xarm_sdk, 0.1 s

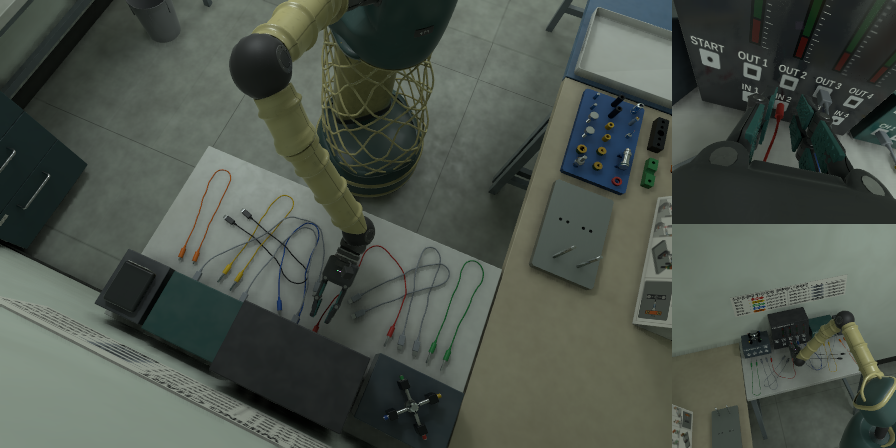R 855 -547 83, 68 -67 -28, -70 -71 0, 29. Base. Camera 983 -580 1175, -30 13 -95, 34 94 2
arm.set_servo_cartesian([854.8, -546.7, 82.9, 179.7, -73.5, -44.2])
arm.set_gripper_position(219)
base.move(0.0, 0.0, 0.0)

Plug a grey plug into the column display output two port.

arm.set_servo_cartesian([849.0, -543.7, 86.2, 179.7, -73.5, -44.0])
base.move(0.1, 0.0, 0.0)
